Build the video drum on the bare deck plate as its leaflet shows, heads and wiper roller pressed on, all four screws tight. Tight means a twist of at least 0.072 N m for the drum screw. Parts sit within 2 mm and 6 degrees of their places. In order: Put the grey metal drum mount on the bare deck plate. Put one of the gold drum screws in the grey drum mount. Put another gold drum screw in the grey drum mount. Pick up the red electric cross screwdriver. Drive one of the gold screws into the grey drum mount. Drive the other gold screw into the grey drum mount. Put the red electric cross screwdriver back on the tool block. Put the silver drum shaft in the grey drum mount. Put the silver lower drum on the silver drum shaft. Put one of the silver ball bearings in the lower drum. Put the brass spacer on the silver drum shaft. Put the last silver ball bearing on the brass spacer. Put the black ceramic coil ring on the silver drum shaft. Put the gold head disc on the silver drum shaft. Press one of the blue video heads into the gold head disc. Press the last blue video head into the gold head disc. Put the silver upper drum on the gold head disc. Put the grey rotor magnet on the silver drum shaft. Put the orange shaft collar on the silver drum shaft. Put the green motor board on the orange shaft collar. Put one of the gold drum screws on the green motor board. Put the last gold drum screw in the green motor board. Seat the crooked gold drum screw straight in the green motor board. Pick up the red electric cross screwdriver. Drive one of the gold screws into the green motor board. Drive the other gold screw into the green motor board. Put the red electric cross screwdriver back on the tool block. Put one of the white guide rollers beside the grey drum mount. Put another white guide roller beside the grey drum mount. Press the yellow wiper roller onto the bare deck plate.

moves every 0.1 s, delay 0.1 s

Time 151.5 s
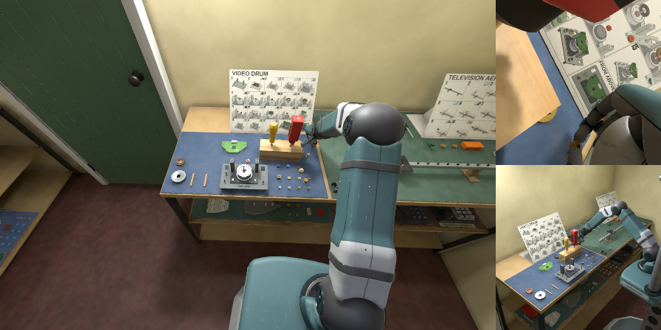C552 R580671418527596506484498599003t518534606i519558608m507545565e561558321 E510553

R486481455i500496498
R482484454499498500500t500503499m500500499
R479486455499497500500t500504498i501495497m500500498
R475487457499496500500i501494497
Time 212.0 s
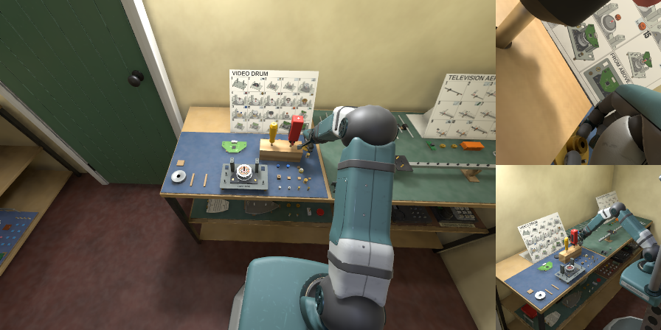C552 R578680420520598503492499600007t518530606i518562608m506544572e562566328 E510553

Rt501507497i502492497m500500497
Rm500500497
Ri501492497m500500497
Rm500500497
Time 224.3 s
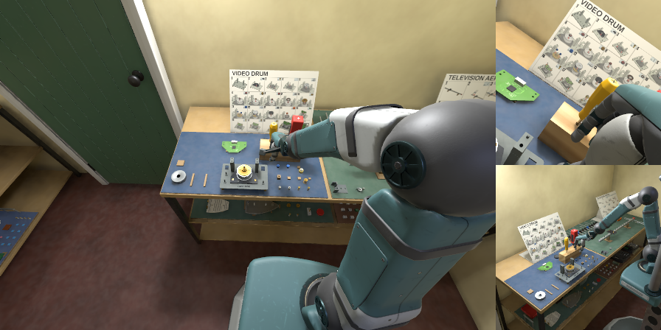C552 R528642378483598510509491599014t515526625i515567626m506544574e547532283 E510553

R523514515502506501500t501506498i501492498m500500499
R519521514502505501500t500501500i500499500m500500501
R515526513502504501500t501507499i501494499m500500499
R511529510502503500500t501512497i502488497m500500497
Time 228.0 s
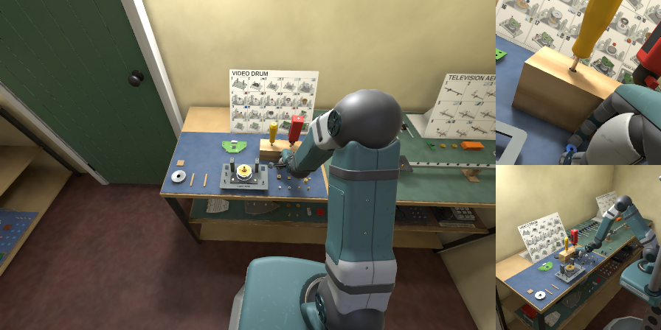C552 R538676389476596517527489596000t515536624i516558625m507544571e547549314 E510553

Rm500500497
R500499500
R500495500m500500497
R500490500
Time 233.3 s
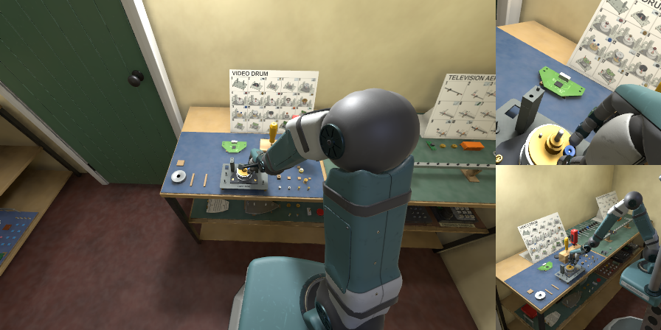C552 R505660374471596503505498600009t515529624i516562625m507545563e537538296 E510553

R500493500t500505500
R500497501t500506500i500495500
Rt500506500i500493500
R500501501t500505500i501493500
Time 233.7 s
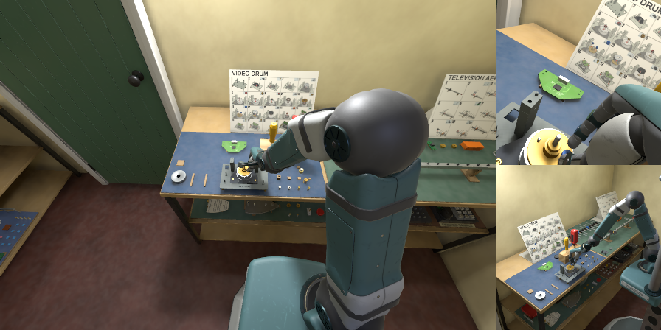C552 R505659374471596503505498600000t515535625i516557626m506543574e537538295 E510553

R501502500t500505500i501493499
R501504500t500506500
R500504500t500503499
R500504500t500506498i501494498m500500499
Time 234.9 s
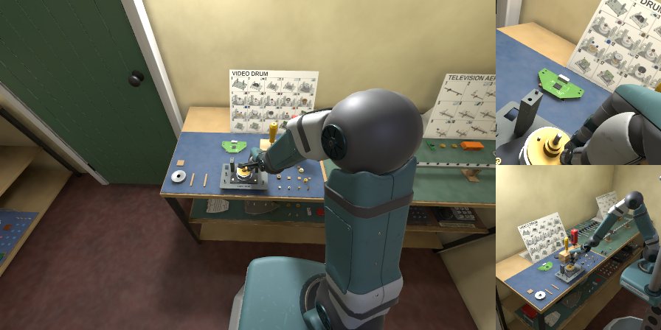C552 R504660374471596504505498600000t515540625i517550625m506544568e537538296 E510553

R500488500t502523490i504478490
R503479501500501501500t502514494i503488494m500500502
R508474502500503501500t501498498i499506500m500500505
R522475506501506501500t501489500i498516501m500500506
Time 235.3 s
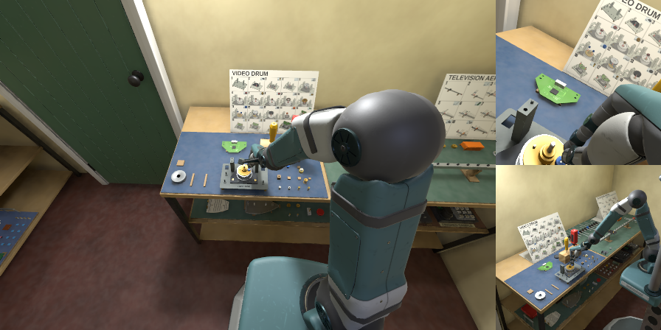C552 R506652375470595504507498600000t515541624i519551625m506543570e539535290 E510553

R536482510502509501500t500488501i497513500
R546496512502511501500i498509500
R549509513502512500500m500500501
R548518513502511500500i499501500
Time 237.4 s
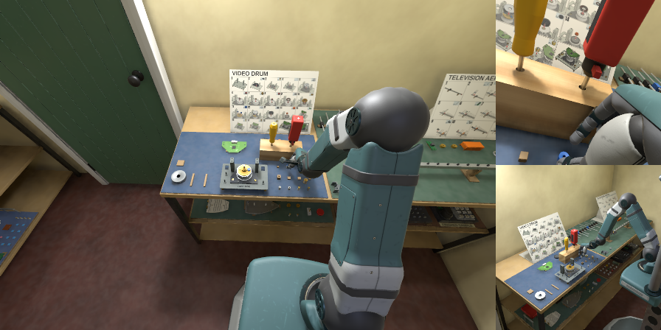C552 R549672388472594522543492590010t515529625i515564625m506543574e553547311 E510553

R499509500
R500507500
R500504500
R500502500
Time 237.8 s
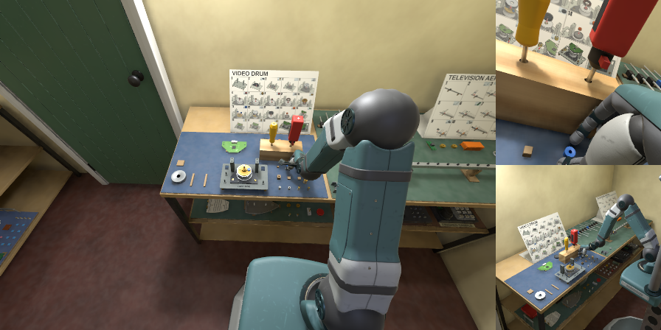C552 R549675388472594522543492590010t515529625i515564625m506543574e553549314 E510553

hold
Rt500502500i500499500
Rt500506500i500495500
hold
Rt499505500i500495500
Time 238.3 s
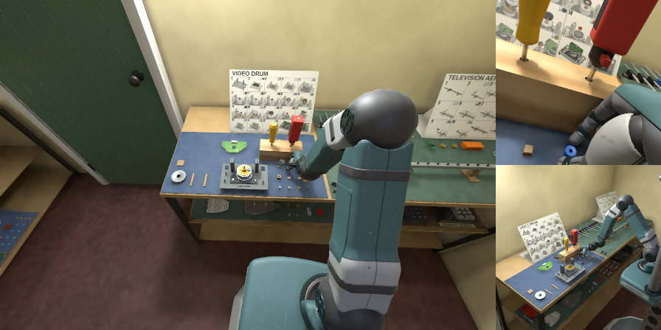C552 R549675388472594522543492590005t515533625i516562626m506543574e553549314 E510553

Rt500505500i501495500
Rt500501500i500499500
Rt501504498i501495498m500500499
Rt501508497i501491497m500500497
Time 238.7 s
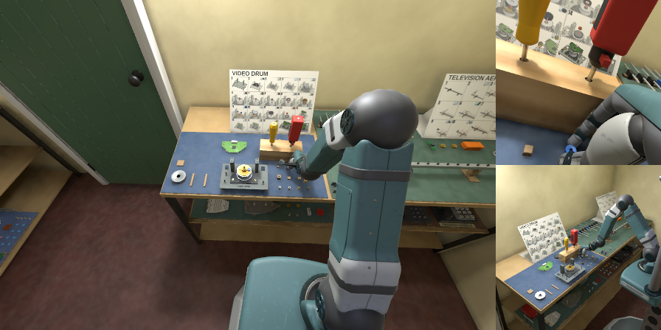C552 R549675388472594522543492590002t515535625i516559626m506543574e553549314 E510553

Rt501511496i501490496
Rm500500497
Rt501511497m500500497
Rm500500497
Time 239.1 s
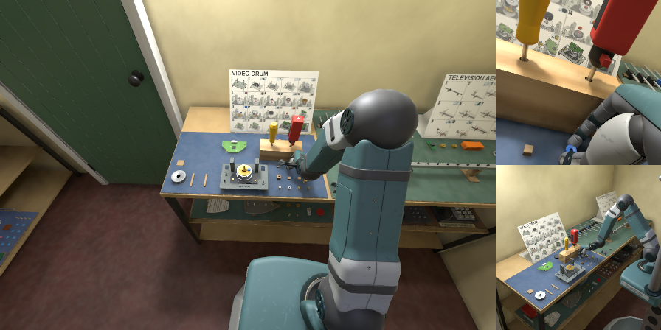C552 R549675388472594522543492590000t515536624i516558625m506544571e553549314 E510553

Rm500500497
hold
R500497500m500500497
R500492500
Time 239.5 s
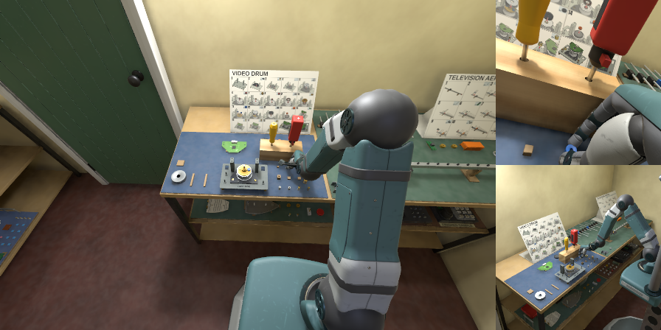C552 R549675388472594522543492590000t515536624i516558625m506544568e553549314 E510553

R498486499500499500500m500500497
R495479498
R486473496500497500500m500500497
R475469492500494500500
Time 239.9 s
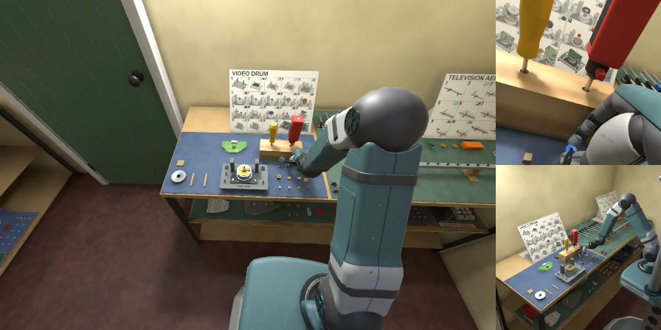C552 R548668388472594522542492590000t515536624i516558625m506544565e551543307 E510553

R465469489500492500500
R458471488500490500500
R453476487499489500500
R450479486499489500500
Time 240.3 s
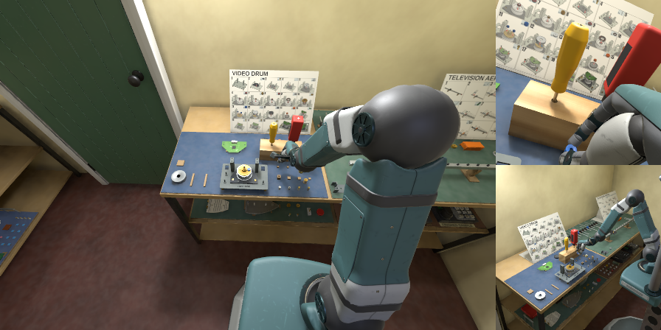C552 R533655383470594518530491595000t515536624i516558625m506544563e546536295 E510553

R448483485500488501500
R446488485500488501500
R448496485500488500500
R451503486500489500500
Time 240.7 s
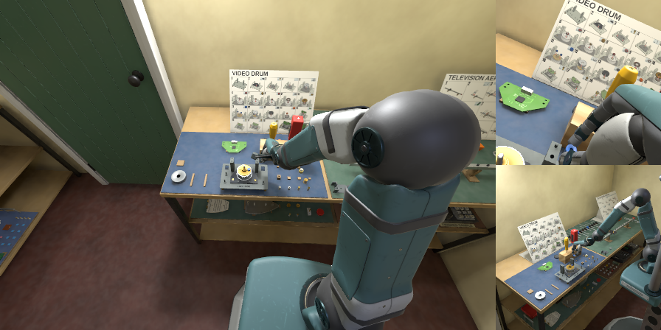C552 R511649377468594512514492599000t515536624i516558625m506544563e541534289 E510553

R461510489500491501500
R475517493500495501500
R488519496
R495516498
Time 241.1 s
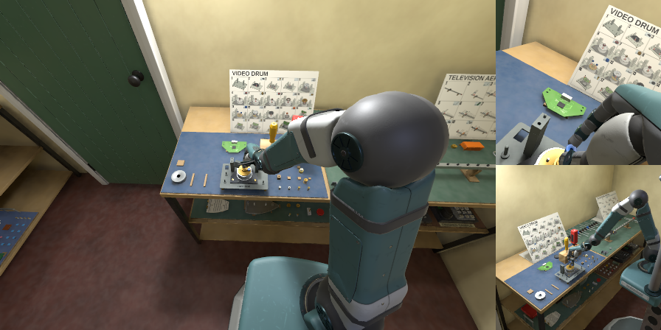C552 R498654373466594509503491600000t515536624i516558625m506544563e536537293 E510553

R498511499
hold
R500501500500500500500
hold
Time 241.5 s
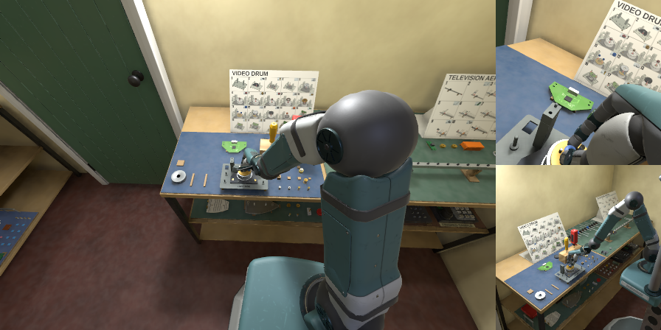C552 R498658373466594509503492600000t516538624i516557625m506544563e535538295 E510553

hold
hold
hold
R499500500500501501500
R500500501500502502500
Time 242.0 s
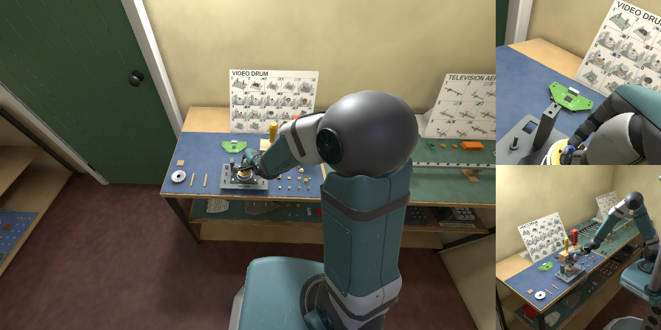C552 R497658373465593509503492600000t515538624i516557625m506544563e535538295 E510553

R500501501500502502500
R500501501500502502500
R499501500500502502500
R500501500501501502500
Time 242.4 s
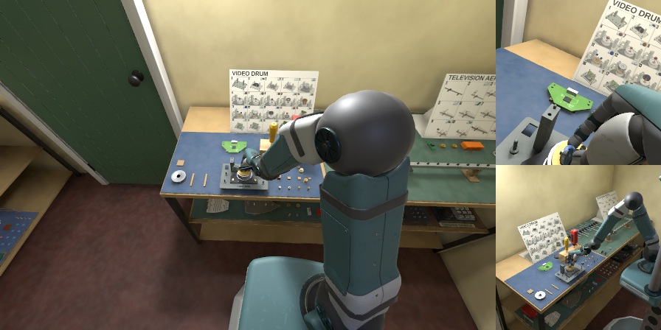C552 R497658373463592510507492599000t515538624i516557625m506544563e535538296 E510553

R500501500501501502500
R500501501500502502500
R499500501500501502500
R499500501501501502500
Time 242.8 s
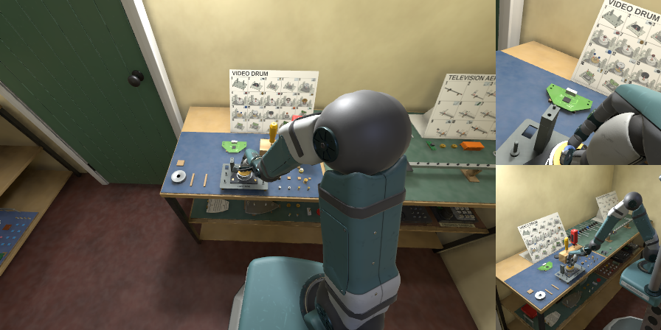C552 R497659374460591511509491599000t515538624i516557625m506544563e535539297 E510553

R499500500501501502500
R500501500500502502500
R500501500500502502500
hold
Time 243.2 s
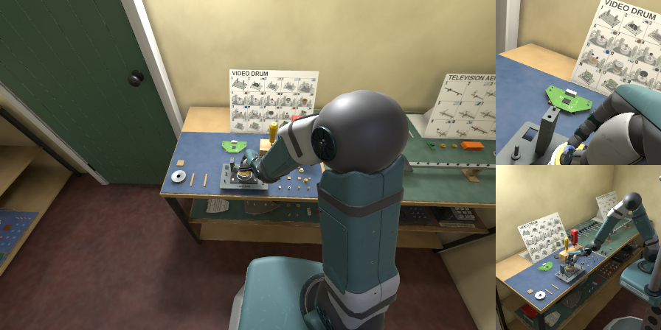C552 R497659374458590513511491599000t515538624i516557625m506544563e534539297 E510553

R499500501500501502500
R499501501500502502500
R499501501501501502500
R500501500501501502500
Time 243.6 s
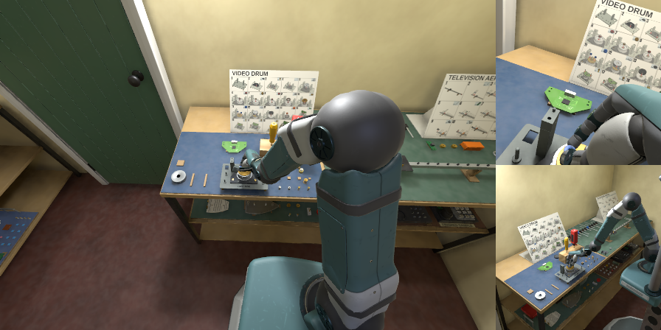C552 R496659374456589514513491599000t515538624i516557625m506544563e534540298 E510553

R500500500500501502500
R500501500500501502500
R499501501501501502500
R499501501501501502500
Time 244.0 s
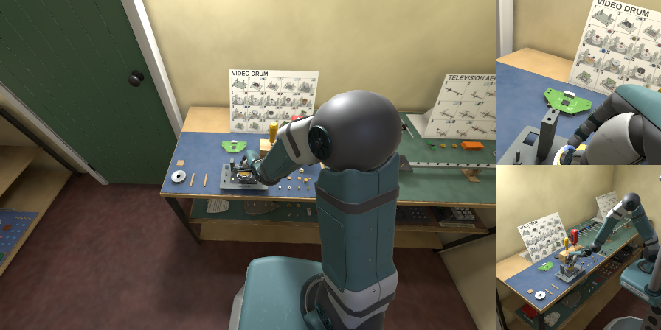C552 R496660374454587516515490598000t515538624i516557625m506544563e534540299 E510553

R500500500500501502500t502509497i501492498m500501500
R500500500
R500500500500501501500
R500502500
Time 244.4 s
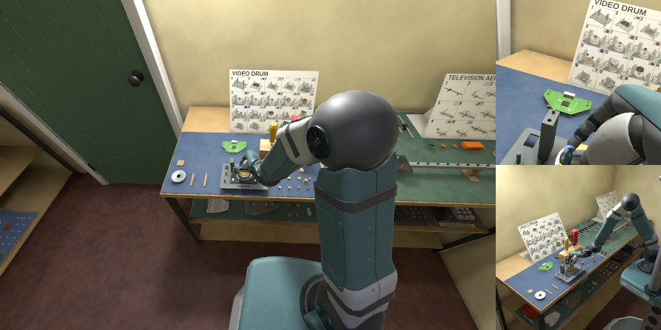C552 R496660375452586517517491598000t516539624i516557625m506545563e533541299 E510553

R500503500
R500503500
R500502500
hold
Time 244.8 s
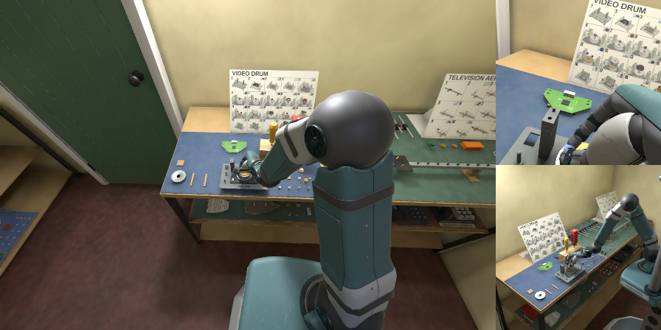C552 R496661375452586517517491598000t516539624i516557625m506545563e533541300 E510553

hold
hold
R500501499t501512496i502487495m500500501
R499501499t501513495i502486495
Rt500504499i501495499
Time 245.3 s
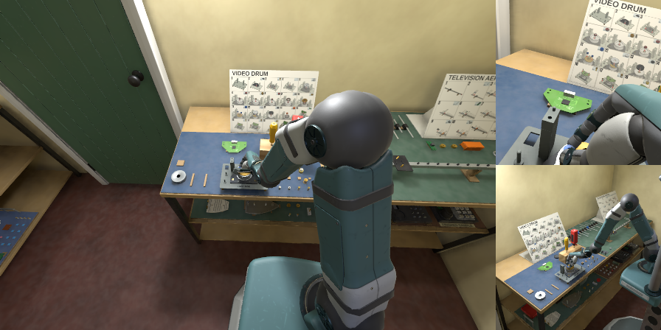C552 R495661374452586517517490598000t516539624i516557625m506545563e533541300 E510553

Rt500498500i500501500m500500499
Rt500496500i500503500
Rt500494500i500504499
hold
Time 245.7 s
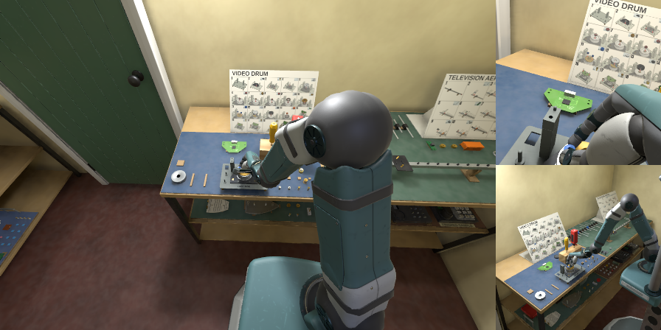C552 R495661374452586517517491598000t517537623i516560625m506545562e533541300 E510553

Ri499502500
Rt499497501
Rt499497501
Rt499497501
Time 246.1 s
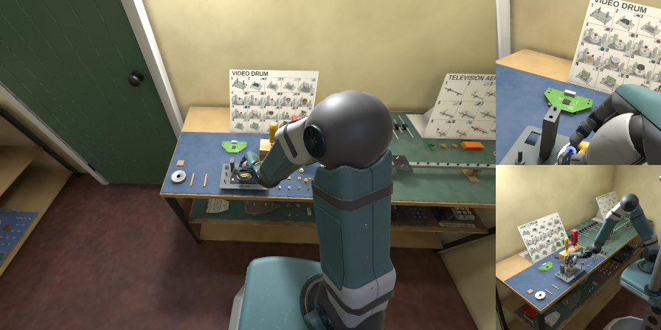C552 R495661374452586517517491598005t517534624i515563625m506545562e533541300 E510553

Rt499496501
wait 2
R500496499t498496501
R500493500t498501501i501495500m500499512
R500494501t499504500
Rt500506500i501495500
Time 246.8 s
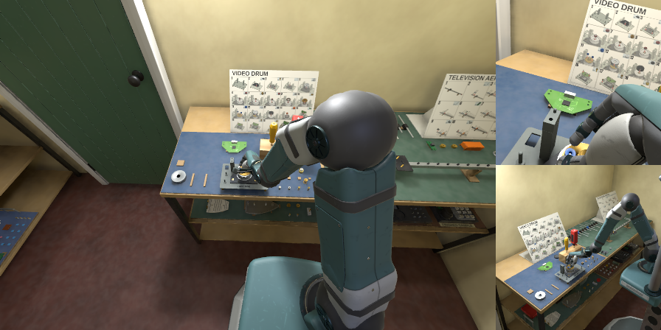C552 R495659374452586517517491598005t515532625i516561626m507543568e534540299 E510553

R501499501t500506500i500495500
Rt500505500i500495500
R500502500t499505500i500495500
R500504500t500502500
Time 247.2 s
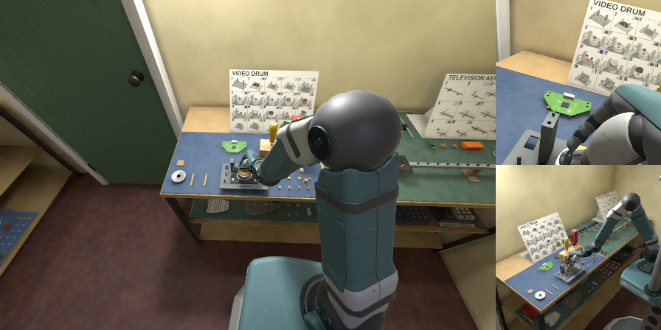C552 R495659375452586517517491598000t515539625i516555626m506544574e534540299 E510553

R500504500t500506498i501494498m500500499
R500503500t501510497i502490497m500500497
R500504500t500511496i502489496
Rt500511496i502489496m500500497
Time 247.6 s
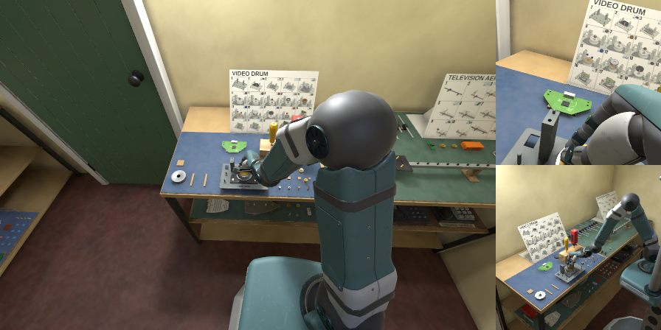C552 R495660375452586517517490598000t516542624i517552626m506544572e533541300 E510553

Rm500500497
Rm500500497
Rm500500497
Rm500500497
Rt500514495i502486494m500500497
R499498500t502525488i505475487
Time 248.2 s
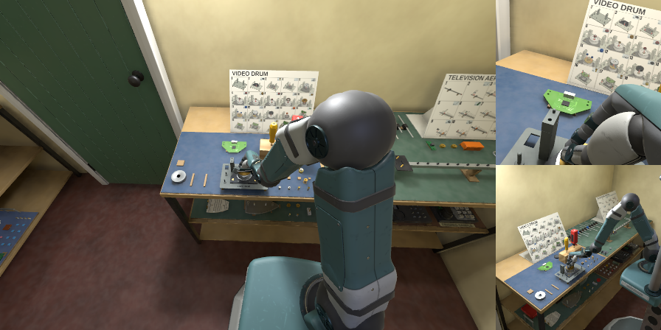C552 R495660375452586517517490598000t517542624i517552626m506544566e533541300 E510553

R499491500t503530485i506470483m500501499
R500481500t502520490i504480489m500500501
R501475500t500500498i500499498m500500506
R500483500t499486500i498514500m500499508
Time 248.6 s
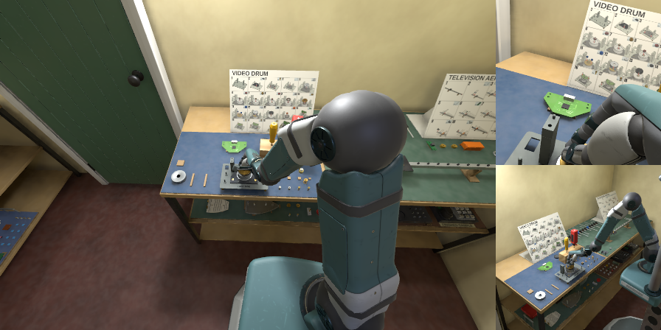C552 R495654374452586517517491598000t516543624i517552625m506544566e535537294 E510553

Rt499484501i498515501
hold
R500500500i500505500m500500502
hold
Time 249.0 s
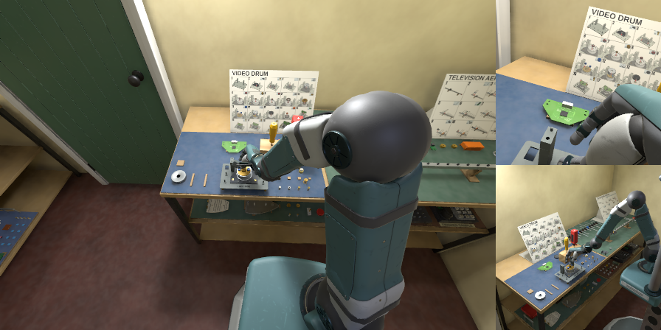C552 R495652374452586517517491598012t515528624i515566626m507543573e536537293 E510553

hold
Ri500501500
Rt500495501i499507502
Rt500483502i499520502
Rt500471500i500528500
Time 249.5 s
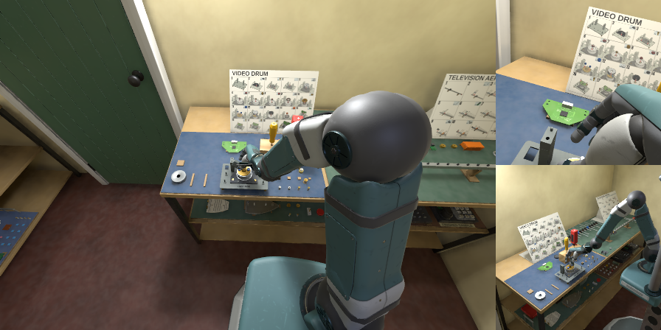C552 R495652374452586517517491598019t515524625i515571627m507543575e536537293 E510553

Rt501468498i501530497
Rt501477496
Rt500488497
Ri500503499
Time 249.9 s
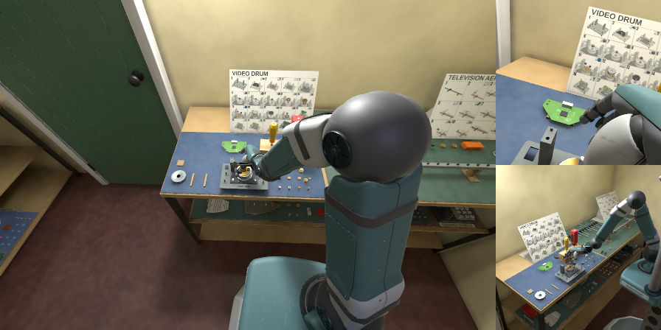C552 R495652374452586517517491598069t516489623i515604624m507543575e536537293 E510553

hold
hold
hold
hold
hold
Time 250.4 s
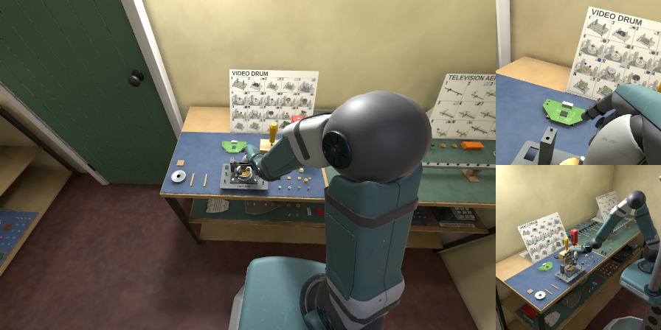C552 R495652374452586517517491598072t515487623i515606624m507543575e536537293 E510553

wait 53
R496497500500498499500t500513502i499488502
R490495500500496498500t500517500i499483500
R484497501499494496500t500513503i500488503m500500499
R479499502499493495500t500503500i500498500m499500500
R474502501499491495500t500502498i500498498
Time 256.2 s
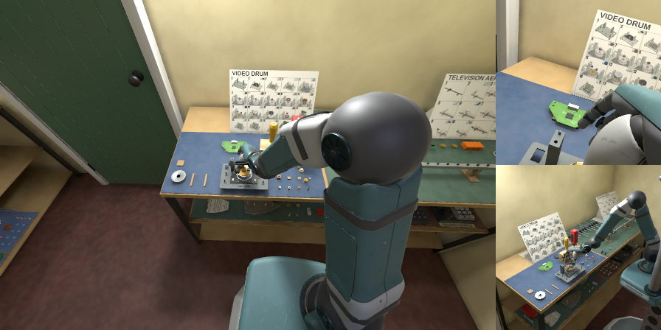C552 R491651375455588513510491599050t515502625i515592626m507543574e534537293 E510553

R472504500499490494500t501513500i501486500m500500499
R471506500499490494500t500501500i500499499m501500500
R471506501499490494500t500501500i501500500
R471507501499490494500t497496498i500506498
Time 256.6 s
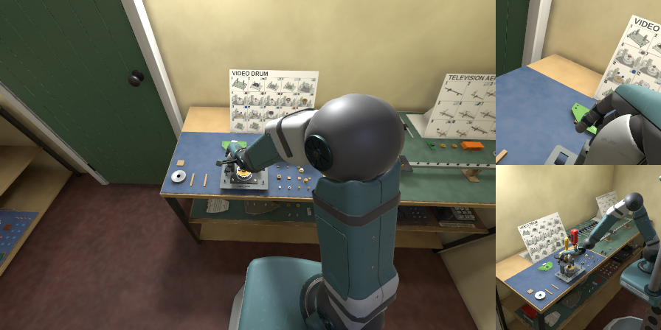C552 R479653375461592505495492600042t515508625i515585625m506543574e529540296 E510553

R471507500500490494500
R471507500500489494500m499500500
R472507500500489494500
R472507500501489494500
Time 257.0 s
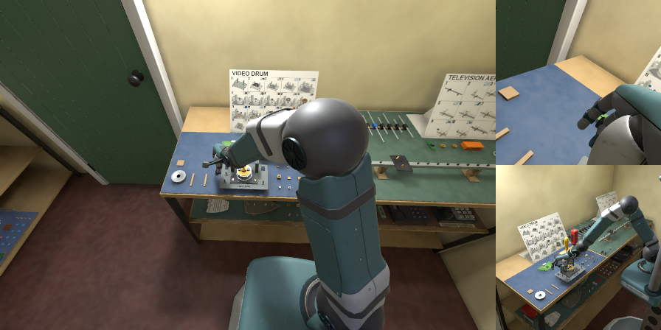C552 R467656375470595499479494598046t512505623i515589624m506543574e523544299 E510553

R471508500501489494500t501499500
R472508500501489494500
R472508500501489494500t502499500
R472508500502489494500
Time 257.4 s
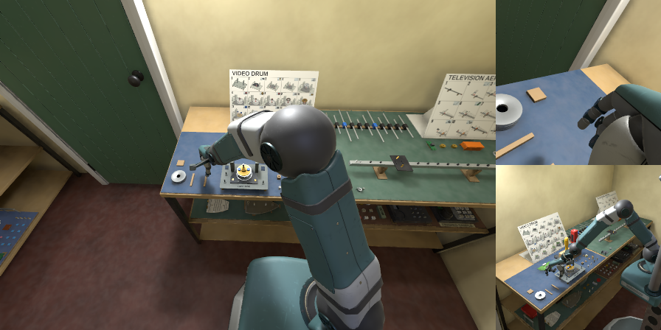C552 R456660376480598496463496593047t513505623i515589624m506543574e516549302 E510553

R471509499502489495500t501500500
R471510499502489495500t501500500
R472510499503489494500
R472510499503488495500
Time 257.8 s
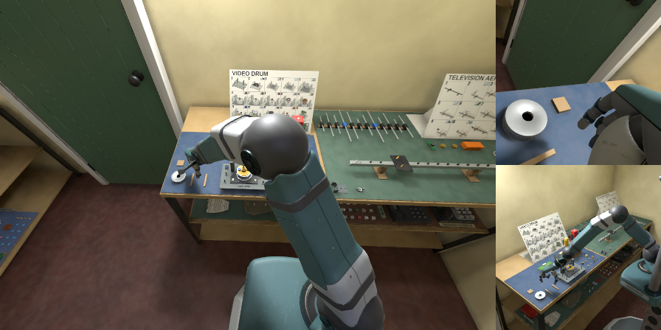C552 R444664376489599496447497585047t515505623i515589624m506543574e509555305 E510553

R472510499503489495500
R475509500503490496500
R479508500502492496500
R485506499502494497500
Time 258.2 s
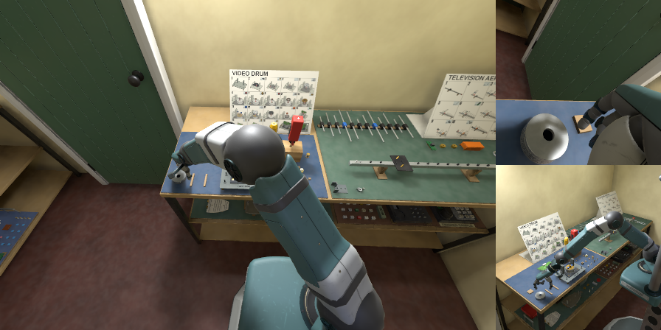C552 R433668376497600499434499575047t515505623i515589624m506543574e503562307 E510553

R490505499502496499500
R496503499501498500500
hold
hold
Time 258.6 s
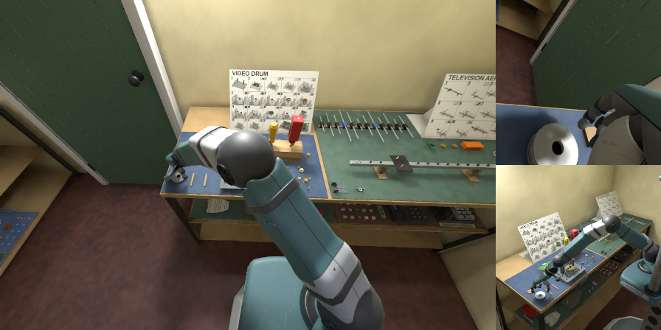C552 R430670376500600501430499572047t515505623i515589624m506543574e501564307 E510553

R496504498
R493509497500499500500
R494513498
R498514499
